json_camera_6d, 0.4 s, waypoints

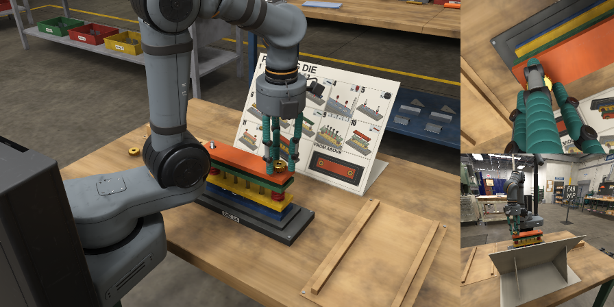R 108 21 938, 4 85 53, -93 -16 33, 40. Base. Camera 686, -3 -85 -53
{"arm": {"position": [0.108, 0.021, 0.938], "rotation": [-0.364, 0.509, -0.780, -0.931, -0.163, 0.328], "gripper": 0.040}, "base": [0.000, 0.000, 0.000]}

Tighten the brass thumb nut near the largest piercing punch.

{"arm": {"position": [0.108, 0.021, 0.938], "rotation": [0.519, 0.440, -0.733, -0.854, 0.305, -0.422], "gripper": 0.040}, "base": [0.000, 0.000, 0.000]}
